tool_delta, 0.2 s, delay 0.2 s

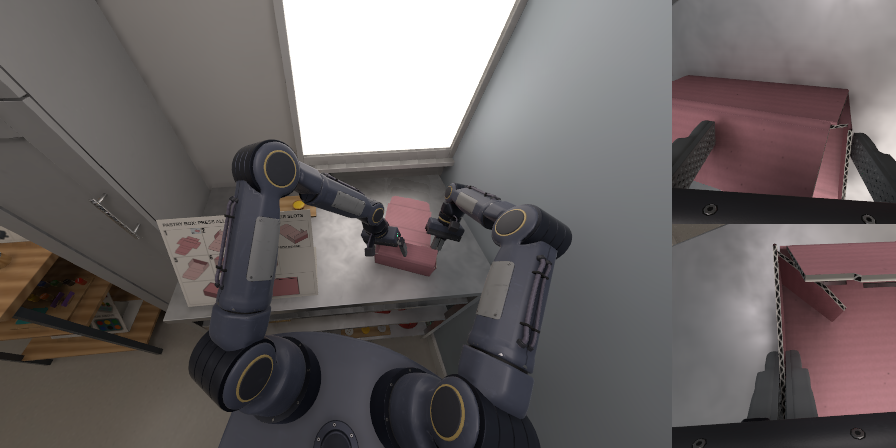R 354 704 423, -19 88 -43, -96 -8 27, 2. L 180 665 409, 41 91 -1, -83 38 40, 105. Base. Head 12 52. Camera 740, 0 79 62, 100 0 0

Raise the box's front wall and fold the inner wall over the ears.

R500503501507499501498 L495494505497500496499 B500500500
